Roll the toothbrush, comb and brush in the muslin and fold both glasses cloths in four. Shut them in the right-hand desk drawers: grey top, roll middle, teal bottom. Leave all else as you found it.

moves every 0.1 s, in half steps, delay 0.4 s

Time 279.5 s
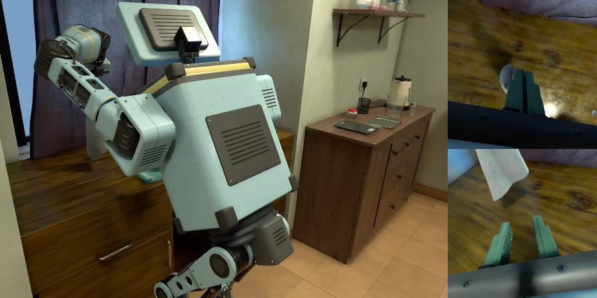C521 R414624605410543505506500600030e525601648 L368575605469591529569500573002e378536513

hold
hold
hold
hold
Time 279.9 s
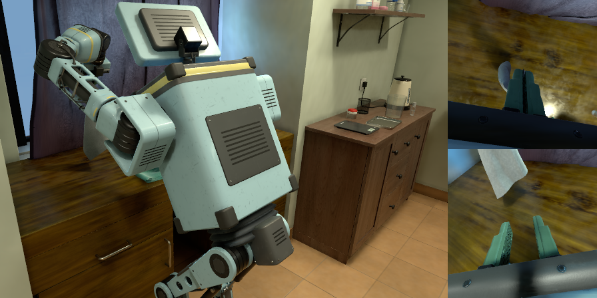C521 R414624605410543505506500600030e525601648 L368575605469591529569500573002e378536513

hold
hold
hold
hold
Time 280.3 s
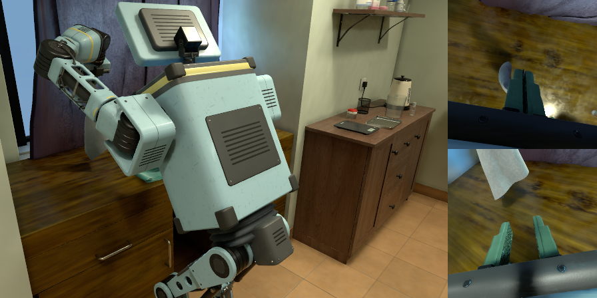C521 R414624605410543505506500600030e525601648 L368575605469591529569500573002e378536513

hold
hold
hold
hold
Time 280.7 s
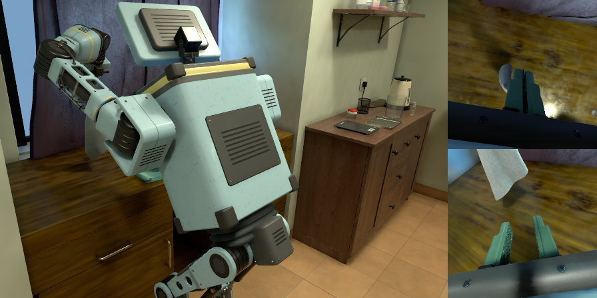C521 R414624605410543505506500600030e525601648 L368575605469591529569500573002e378536513

hold
hold
hold
hold
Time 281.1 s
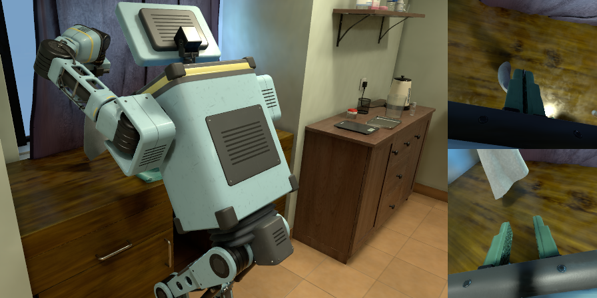C521 R414624605410543505506500600030e525601648 L368575605469591529569500573002e378536513

hold
hold
hold
hold
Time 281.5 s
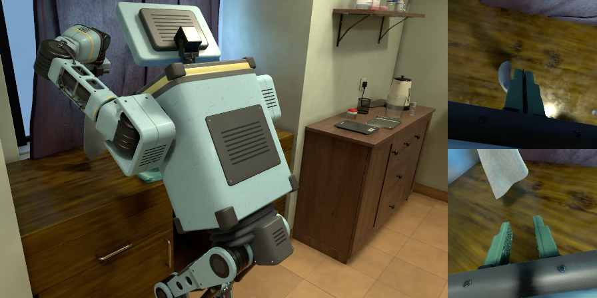C521 R414624605410543505506500600030e525601648 L368575605469591529569500573002e378536513

hold
hold
L500502500498504498500
R498500500 L500502498498508498500
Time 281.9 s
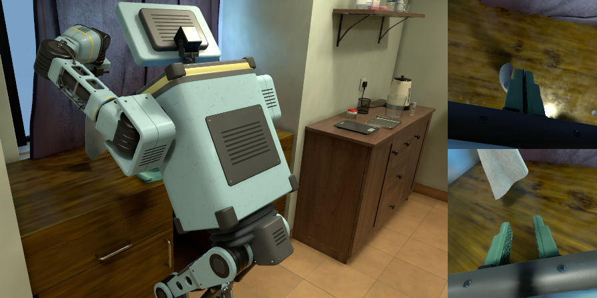C521 R414624605410543505506500600030e525601648 L368575605469591529569500573002e378536513

L500500498498510498500
L502498498500512498500
L502500500498512500500
R500500500500498502500 L502502500498514500500
L502502498498514498500e497500494
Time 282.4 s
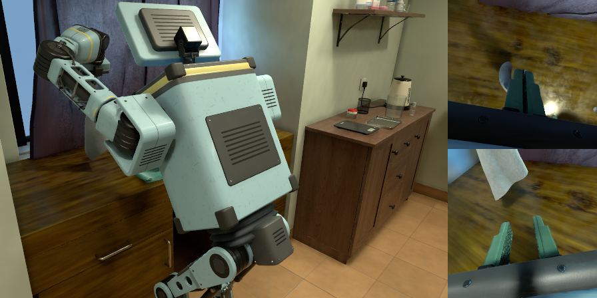C521 R414624605410543505506500600030e525601648 L368575605471591529572500569002e377536512

L500502496498514498500
R498500498 L500502496498516498500
L502502498498516498500
L502500498498518498500
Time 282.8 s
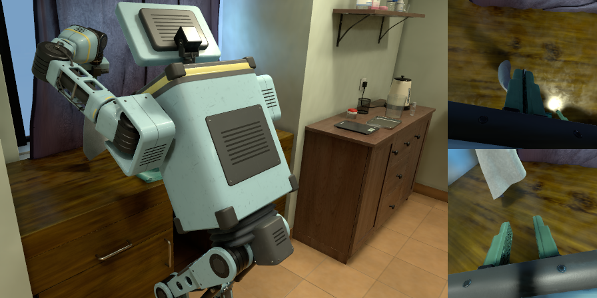C521 R414624605410543505505500600030e526601648 L369576605475592531579500562002e376537511

L502500498496520498500
R498500500502498502500 L502500496496520500500
L502500496498522500500
R498502502 L502500498498524498500
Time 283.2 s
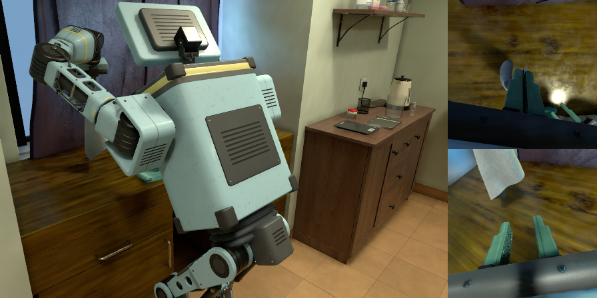C521 R413624604410543505505500600030e525601648 L369576604481593533587500550002e375538510

L500502498496524498500
R498502500500498500500e500492502 L502502498494526499500
R498500500 L504500496494528499500
R498500502 L504500496496530498500
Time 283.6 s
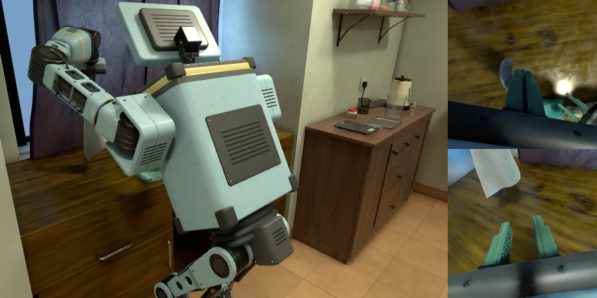C521 R413624604409542504504499600030e525601648 L370576604487593533593500537002e374540510

R496502502500498502500 L502502496496530498500
L502502496494532499500e502504504
R498500500 L504502496494534499500
R498500500 L504502496494534499500
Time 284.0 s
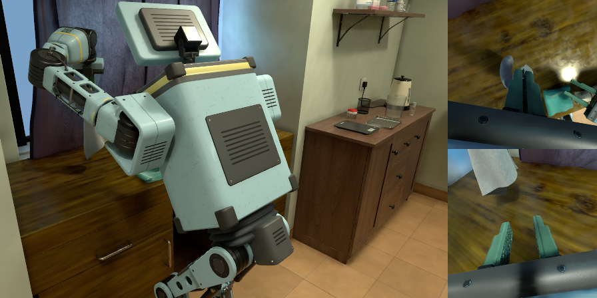C521 R413624605409542503503499600030e525600648 L370576603494595532599500517002e373542510

R496500498500498502500 L502502496494534501500
L502502496496534502500
R498502500 L504500496496536502500
R498502500500498500500 L505500494494536501500
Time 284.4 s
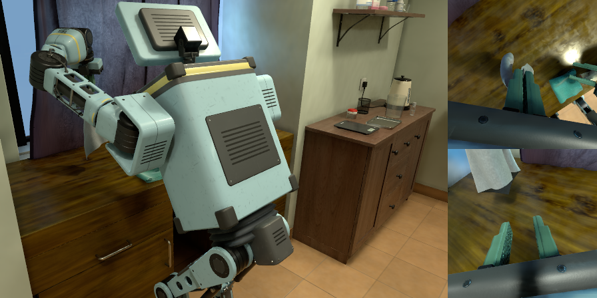C521 R412625605409541503503500600030e525601648 L371576602502596528600500492002e373544512

R496502500 L505502494494536501500
R498500500500498502500 L502502496494534503500e509500513
R498500500 L502502496494534503500
R498500502 L504500496496536504500
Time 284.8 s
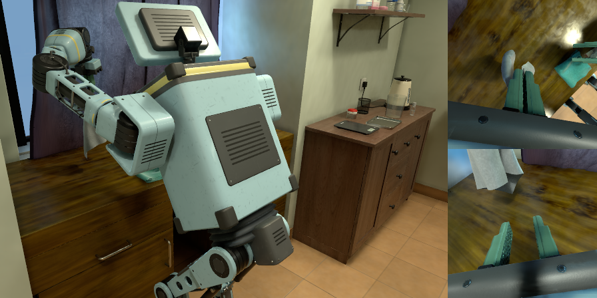C521 R411625604408540501501500600030e525601648 L372577601508597523594500466002e374546515

R496500502500498500500 L502502496496536504500
R496500500 L502502496496534504500
R498502500500498502500 L504504498496532504500
R498502498 L504502496496532504500e509496511
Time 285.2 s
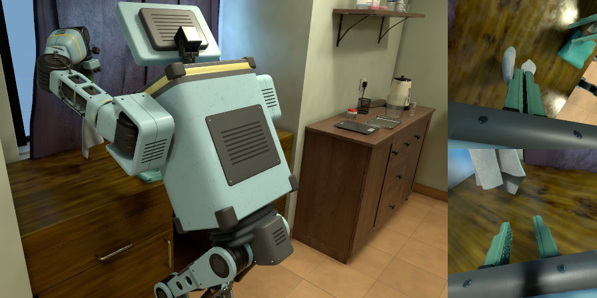C521 R411625604408539500500500600030e525601648 L372577600511598517582500443002e375546518

L502502496496532504500
R498500500500498500500 L502500496498530504500
L502502496498528504500
R498500502500498502500 L502502496498526504500
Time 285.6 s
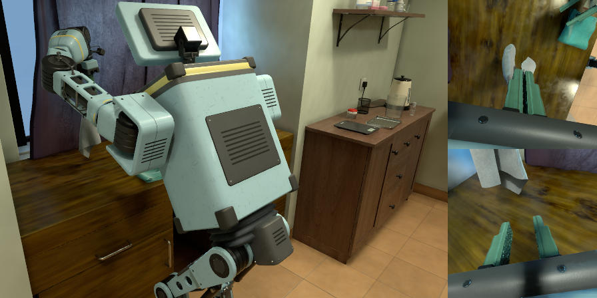C521 R410625604408538499499500600030e525602648 L373578599512599510563500422002e377546521

R498500500 L502500498498526504500
R498500500 L502500498498524504500
R498500500 L502500498498522504500
R498500500500498500500 L502502498500522504500
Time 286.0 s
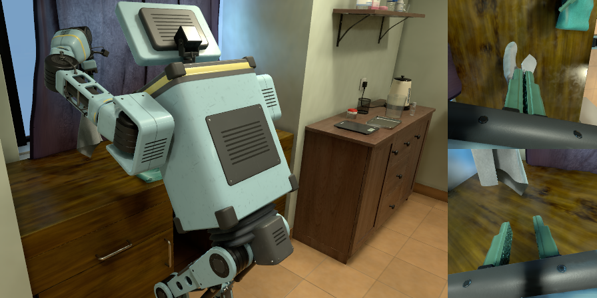C521 R410625604408538498498500600030e525601648 L373578598511599506548500412002e378546522

R498500500 L502502498500520504500
R498500500 L500502496500518502500
L502502498500518502500
R498500500500500502500 L500500498500516502500
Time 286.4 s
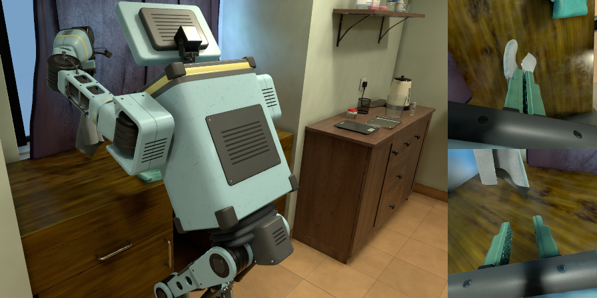C521 R409625604407538497497500600030e525601648 L374578598509600503532500405002e379547524

L502500498498514502500e506492503
L502500498500514502500
R500500500500498500500 L502500500500514502500
L500498498500512502500
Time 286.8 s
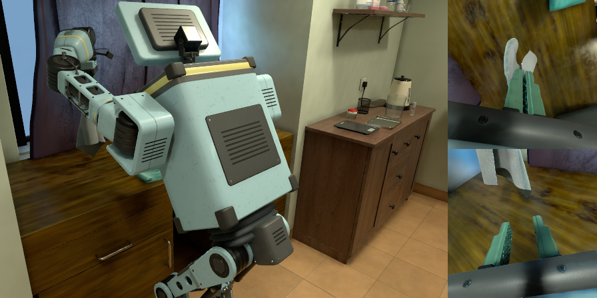C521 R409625604407537497497500600030e525602648 L374578597508600502518500402002e379547524

L502500498500510502500
R498500500 L502500498500510502500
L502500500500510502500
L500500500500508502500
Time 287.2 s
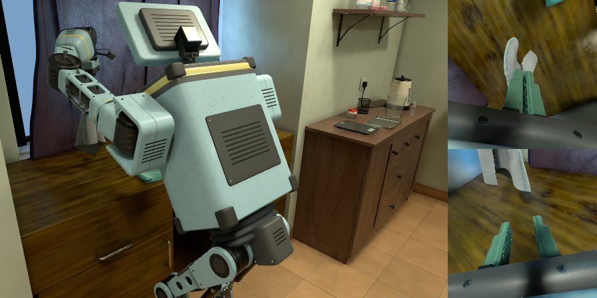C521 R409625604407537496496500600030e525602648 L374578597506600500509500400002e379546524

hold
hold
R479498490500496502500 L500500500
R458496478500490504500
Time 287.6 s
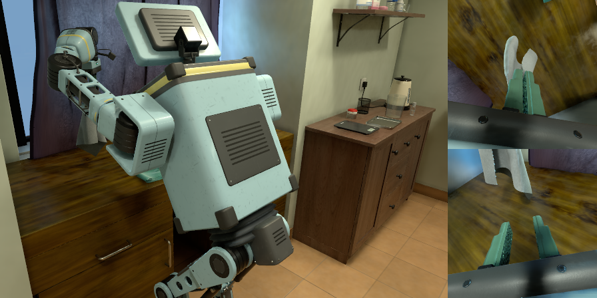C521 R409625604407537496496500600030e525602648 L375578597505600500503500400002e379546524

R448496473500488504500
R450496475500488504500e448494493
R450494475500490504500
R452494474500490504500
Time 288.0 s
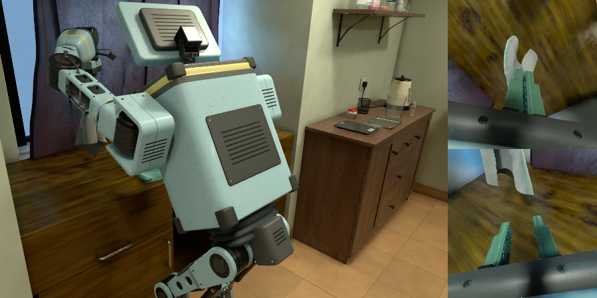C521 R403625601407535492491500600030e521602647 L375578597505600500503500400002e379546524

R452496474500488504500
R450496475500488504500
R450496475500490504500
R454494478500490502500
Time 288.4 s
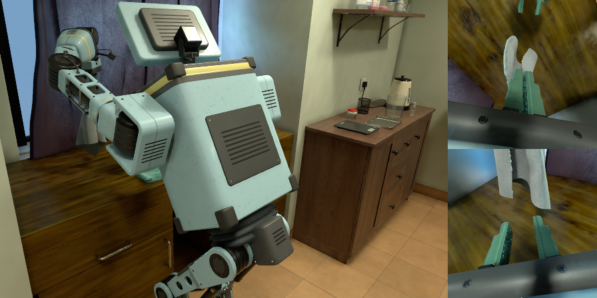C521 R392624596407533484483500599030e510602646 L375578597505600500503500400002e379546524

R471496487
R490498495
hold
hold
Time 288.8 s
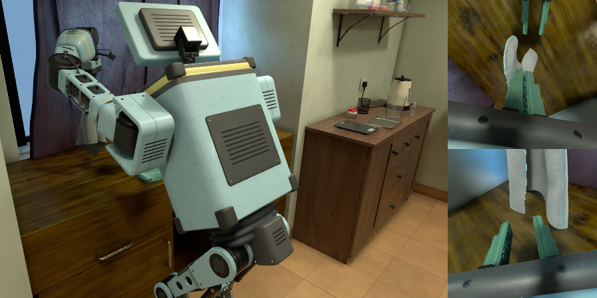C521 R382623591408530477475499597030e500601643 L375578597505600500503500400002e379546524

R486506497
R472512494
R467514491
R469512491
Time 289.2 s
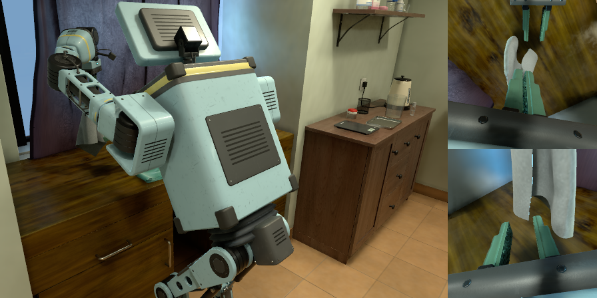C521 R381623591408531477475500597030e499600643 L375578597505600500503500400002e379546524

R471512491
R473512492e475502486
R482508494e485498493
hold
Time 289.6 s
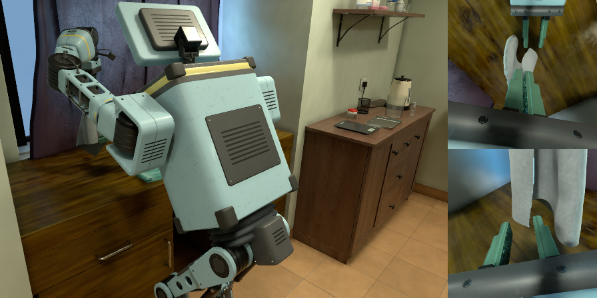C521 R374626589408531476475500597030e493602640 L375578597505600500503500400002e379546524

hold
hold
R500500500500500500470
hold
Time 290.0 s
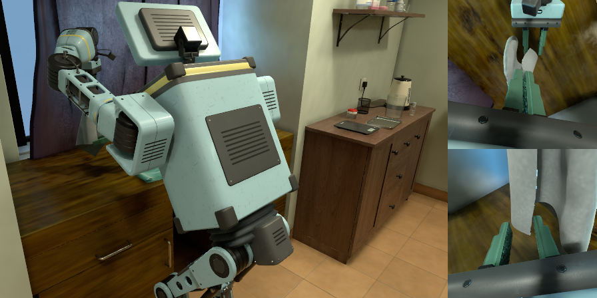C521 R371627588408531477475500597030e490602638 L375578597505600500503500400002e379546524

hold
hold
hold
hold
hold
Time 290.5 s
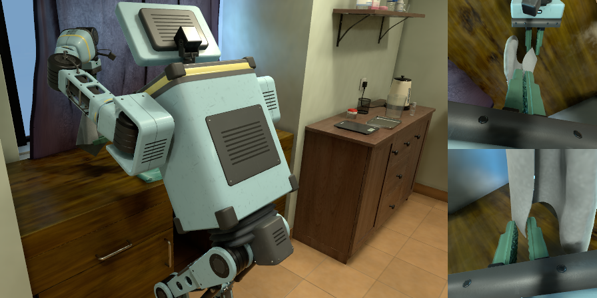C521 R371627588408531477475500597002e490602638 L375578597505600500503500400002e379546524

hold
hold
hold
hold
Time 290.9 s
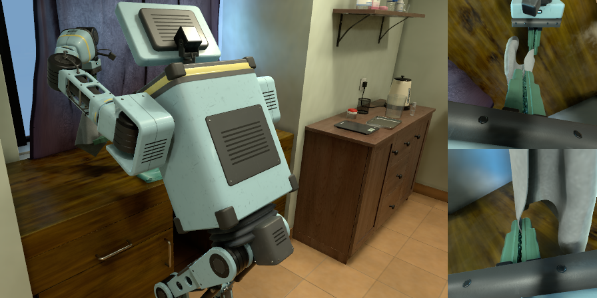C521 R371627588408531477475500597002e490602638 L375578597505600500503500400002e379546524

hold
hold
hold
R508498505501502490500 L502500496500502500500
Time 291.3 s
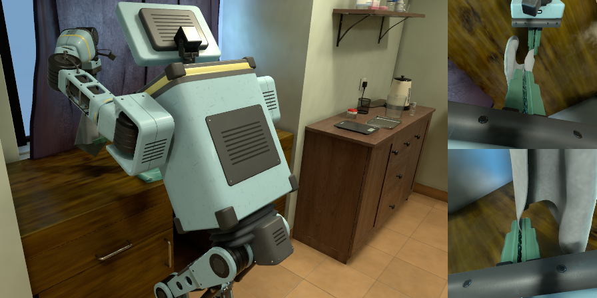C521 R371627588408531477475500597002e490602638 L375578597505600500503500400002e379546524

R517496512502506480500 L503500494502504498500
R523494514504510476500 L503498492502504498500
R525496514504510474500 L505498490502504498500
R525494514504510474500 L505498492502504500500
R525494514504510474500 L503500492502506500500
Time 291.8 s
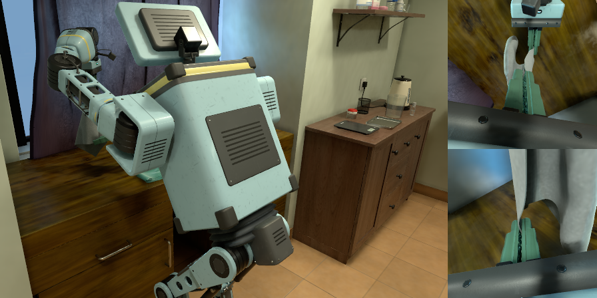C521 R373626589410537479477501597002e489596639 L375578596505600501501501400002e379546523

R525496512504508474500 L503500492502506500500
R523494514504508474500e490436497 L505500492502504498500
R523492514504510474500 L505498492502504498500
R525492514504510474500 L503500492502504498500
